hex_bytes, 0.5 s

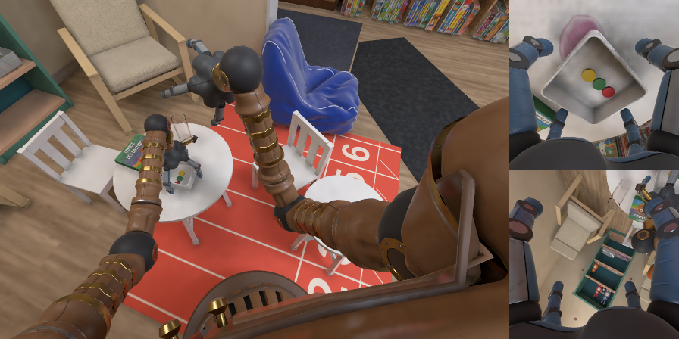R -145 449 580, -43 62 65, -87 -9 -48, 195, tips 0 -110 179, 109 0 179, 0 109 179, -109 0 179. L -323 883 561, 0 100 0, 99 0 -17, 167, tips 0 94 179, 93 0 179, 0 -93 179, -93 0 179. Camera 1419, 0 84 54, 100 -1 0

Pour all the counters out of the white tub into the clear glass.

8007FF7FF80080080000080080080080080080080080080080080080080480C89F7FF7F57FF248800800800800800800800800800800800800
